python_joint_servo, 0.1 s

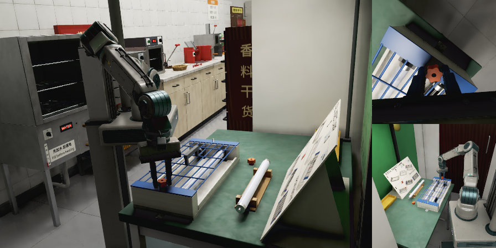R joints 106 57 48 89 -49 56 -153, 203 -558 83, 0 -1 -100, -94 -35 1, 28. Torso joints 571. Base. Camera 360 -1363 485, -9 96 -28, 99 8 -7
arm.servo_j([1.844, 0.989, 0.839, 1.554, -0.849, 0.986, -2.672])
arm.gripper.move(0.028)
torso.move(0.571)
base.move(0.000, 0.000, 0.000)

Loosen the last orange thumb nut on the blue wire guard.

arm.servo_j([1.842, 0.993, 0.836, 1.552, -0.856, 0.994, -2.688])
arm.gripper.move(0.020)
